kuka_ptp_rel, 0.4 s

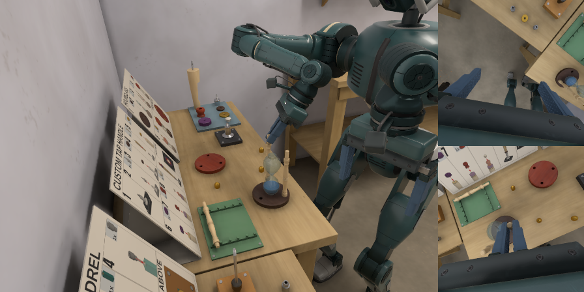R joints 104 26 -99 119 -107 100 -55, 437 -108 1003, 45 -29 -85, -55 -83 -1, 8. L joints 105 41 -89 82 -80 102 -138, 519 237 1081, 1 0 -100, 0 -100 0, 110. Torso joints 381. Base. Camera 946 418 1423, -46 -72 -52, -82 57 -7

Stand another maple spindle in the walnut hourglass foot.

R: PTP_REL {A1 -0.31, A2 -0.41, A3 -0.18, A4 -0.47, A5 -0.35, A6 -0.03, A7 -0.01}
R: GRIP(0.4)
